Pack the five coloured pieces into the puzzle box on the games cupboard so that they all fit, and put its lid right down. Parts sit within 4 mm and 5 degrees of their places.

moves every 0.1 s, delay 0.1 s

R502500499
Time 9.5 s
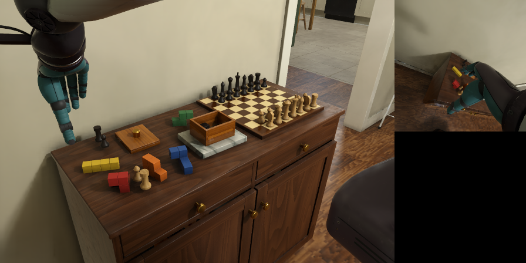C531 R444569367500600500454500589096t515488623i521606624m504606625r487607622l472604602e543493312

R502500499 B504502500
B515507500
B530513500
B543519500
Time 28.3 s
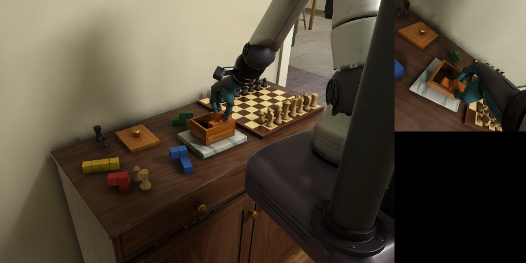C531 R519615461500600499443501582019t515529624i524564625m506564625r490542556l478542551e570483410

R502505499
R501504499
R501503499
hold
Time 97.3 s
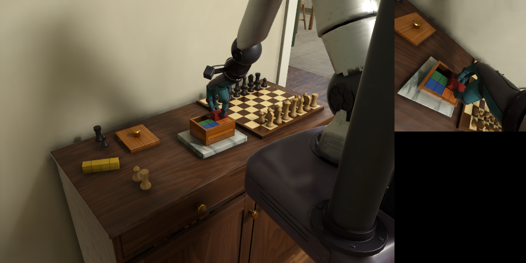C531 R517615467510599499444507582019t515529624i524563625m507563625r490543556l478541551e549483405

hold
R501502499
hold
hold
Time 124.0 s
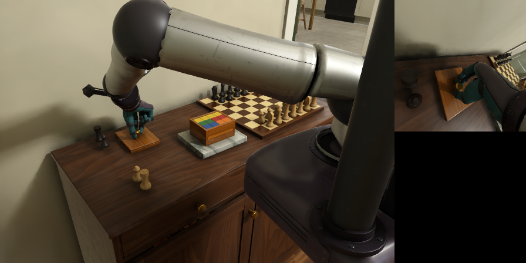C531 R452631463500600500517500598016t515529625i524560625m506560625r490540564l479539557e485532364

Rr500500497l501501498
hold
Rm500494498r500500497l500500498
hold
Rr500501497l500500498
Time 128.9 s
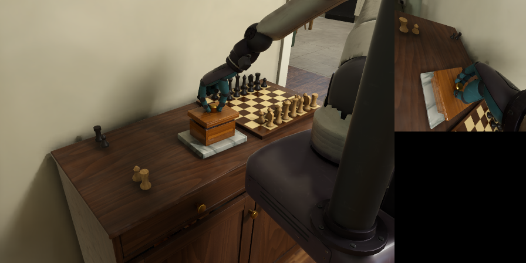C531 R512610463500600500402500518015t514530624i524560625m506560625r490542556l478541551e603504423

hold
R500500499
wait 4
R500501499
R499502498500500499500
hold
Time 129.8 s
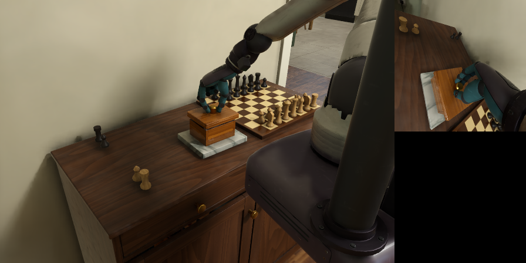C531 R511611463500600500402500518015t514530624i524560625m506560625r490542556l478541551e603505423

R499502498500501499500
R500502498
R500502498499501499500
R500502498
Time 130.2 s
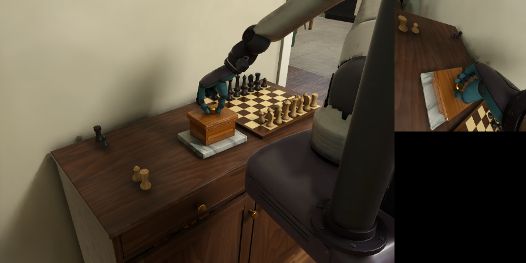C531 R511611462501600500402501519015t514530624i524560625m506560625r490542556l478541551e601504423

hold
hold
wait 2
R500500499501500500500
hold
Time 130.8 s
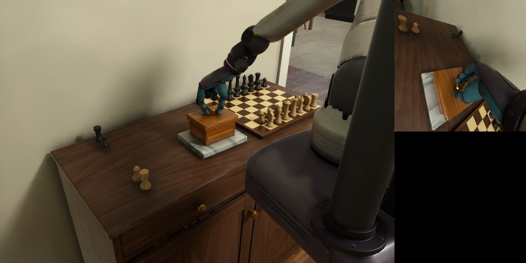C531 R511612462502600499402502519015t514530624i524560625m506560625r490542556l478541551e600504424

R501501499
hold
hold
R501501499
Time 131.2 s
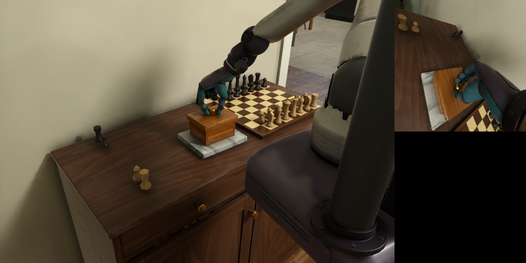C531 R511612462502600500402502519015t514530624i524560625m506560625r490542556l478541551e600504424

hold
R501501498
hold
R501501498
hold
R501501499
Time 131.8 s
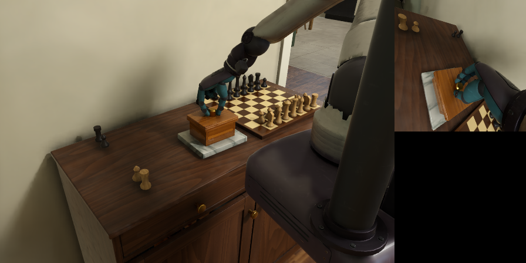C531 R511613462502600500402502519015t514530624i524560625m506560625r490542556l478541551e600504424

R501501499
R501501499
hold
R500501498
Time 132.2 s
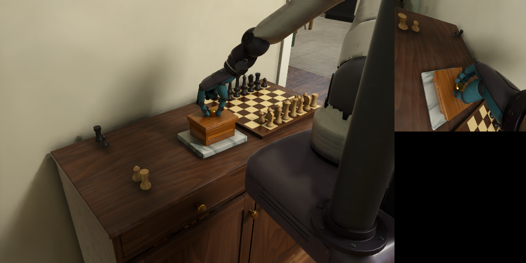C531 R511613462502600500402502519015t514530624i524560625m506560625r490542556l478541551e600504424

R500501498
R500502499
hold
hold
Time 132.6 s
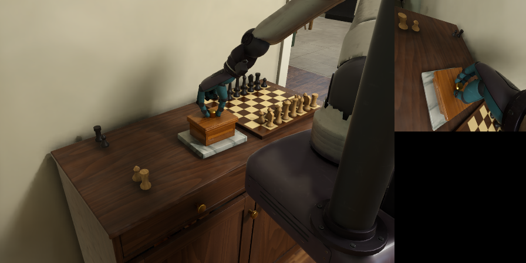C531 R511614462502600500402502519015t514530624i524560625m506560625r490542556l478541551e600504424

R501501499
hold
R501501499
R500501499
R500501499
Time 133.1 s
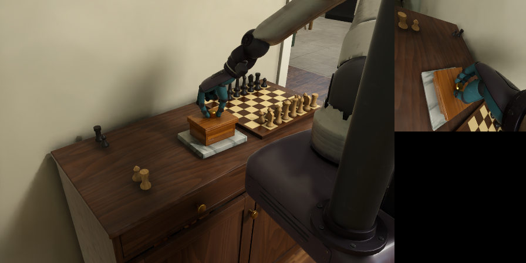C531 R511614462502600500402502519015t514530624i524560625m506560625r490542556l478541551e600505425

R500502499
hold
hold
hold
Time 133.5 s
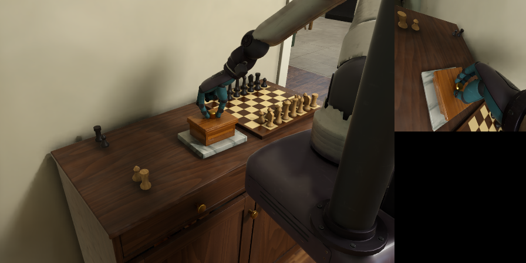C531 R511615462502600500402502519015t514530624i524560625m506560625r490542556l478541551e599505425

R501501499
hold
R501502499
hold
Rt502515496m500492497
R501500498
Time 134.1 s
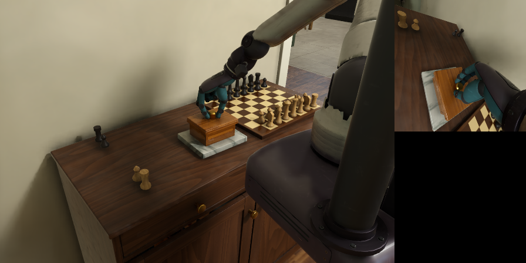C531 R511615462502600500402502519015t514529625i524559625m506560625r490542556l478541551e600505425

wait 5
R501501499
R501502499
R501503499
hold
R501504499
hold
hold
R501503499
hold
hold
R501501499
R501502499t501510498i499496499m500495498
Rt500503499i500498499m500498499
Rt500499500i500501500m500501500
R501501498t500498500i500503500m500502500
Rt500499500i500501500m500501500
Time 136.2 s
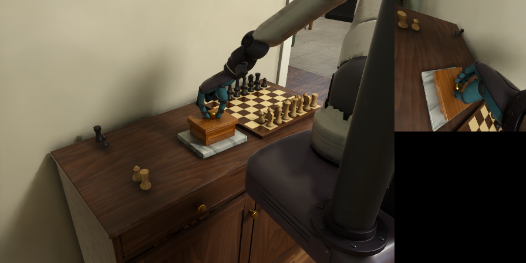C531 R511615462502600500402502519018t514528625i524560625m506561625r490542556l478541551e599505425

Rt500497500i500503500m500503500
R501501499t500497500i500503500m500503500
Rt500497500i500504500m500503500
Rt500494500i500508500m500508500r500499501l500499501
Rt501495500i500508501m500508501r501497503l501498503
R500500499t501493499i500510500m500510500r500499506l501498505
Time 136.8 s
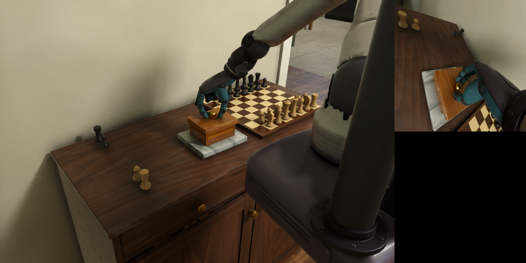C531 R511615462502600500402502519029t514523624i524567625m506567625r490542557l478541552e599505425

R500499499t501497500i499509501m500508501r500499505
Rt500498500i499511500m500510500
R500499499r500500502l500500502
R501499499i500501500m500502500r500500502
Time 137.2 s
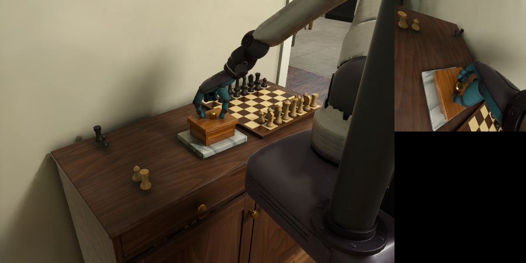C531 R511615462502600500402502519045t515518624i523579625m506578625r490540562l479539556e600505425

Ri501496500m500497500r500500502l500500502
Ri501495500m500496500r500500502l500500502
Rm500497500r500500502
R500500499
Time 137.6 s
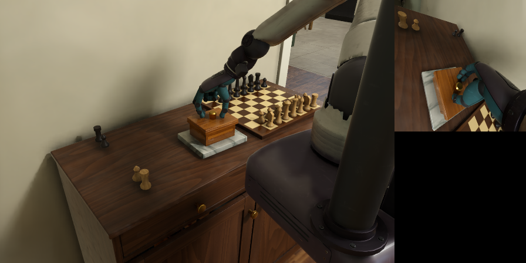C531 R511615462502600500402502519042t515518624i524575625m506576625r490540565l478539559e600505425

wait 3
R501498499i500501500
R501495498t500498500i500502500m500502500
R501490498
R501484498t500495500i500505500m500505500
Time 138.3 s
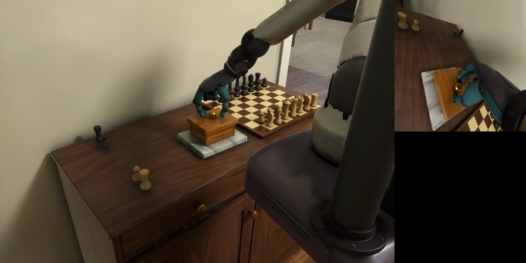C531 R511614462502600500402502519044t515517624i524576625m506577625r490540566l478539559e600505425

R501477499
R501472499t500495500i500505500m500505500
R503470495t500496500i500504500m500504500
R505470491t500495500i500505500m500505500
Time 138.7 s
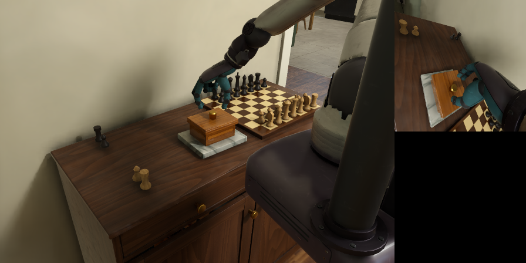C531 R511606462502600500402502519055t515512624i524582625m506582625r490540566l478539559e601501421

R508472486t500495500i500504500m500504500
R511474483t500495500i500504500m500504500
R513476481t500495500i500505500m500505500
R514477480t500495500i500505500m500505500
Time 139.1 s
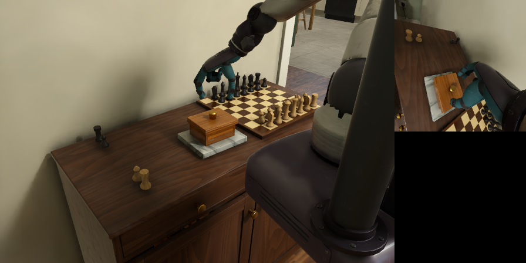C531 R514596458502600500402502519066t515506624i524587625m506587625r490540566l478539559e604495413

R514478479t500495500i500505500m500505500
R514479480t500495500i500504500m500505500
R513481482t500496500i500504500
R511485485t500497500m500503500
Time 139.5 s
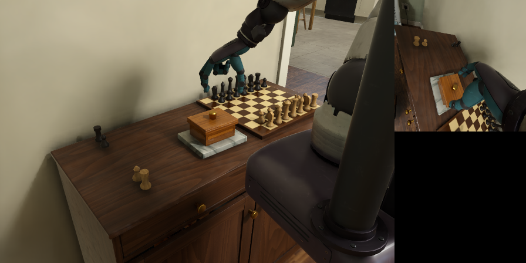C531 R518589451502600500402502519079t515500624i524594625m506594625r490540566l478539559e608490403

R508489489
R506493492
R503496495
R502498497
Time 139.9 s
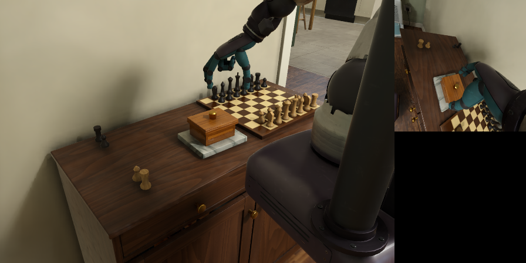C531 R521585448502600500402502519083t515498624i524595625m506596625r490540566l478539559e611488397

R501499498
hold
hold
hold
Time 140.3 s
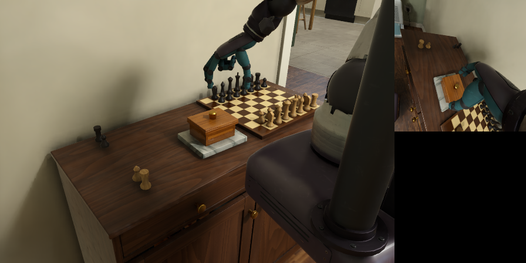C531 R521585448502600500402502519083t515498624i524595625m506596625r490540566l478539559e611488397

hold
R501499498
hold
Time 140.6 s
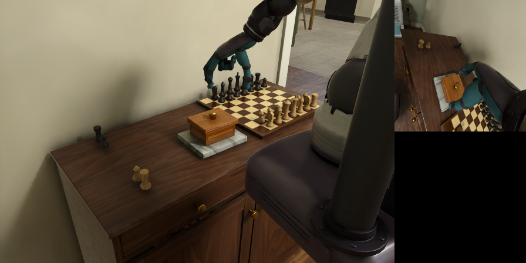C531 R521585448502600500402502519083t515498624i524595625m506596625r490540566l478539559e611488397

hold
hold
hold
hold
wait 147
done
